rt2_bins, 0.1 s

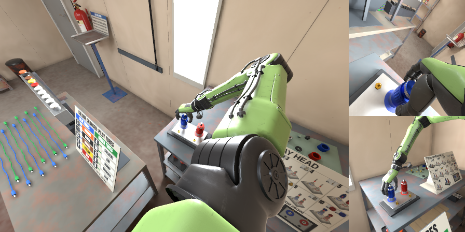R 368 -506 939, 1 -3 -100, 98 18 0, 57, tips 15 10 124, 24 83 126, 6 82 125, -10 40 66. Base. Head -52 50. Camera 97 -61 1587, 40 -51 -77, -79 -61 0

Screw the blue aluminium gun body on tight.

0 127 128 129 124 126 140 103 128 128 128 128 128 128 128 128 128 128 128 128 128 128 128 128 128
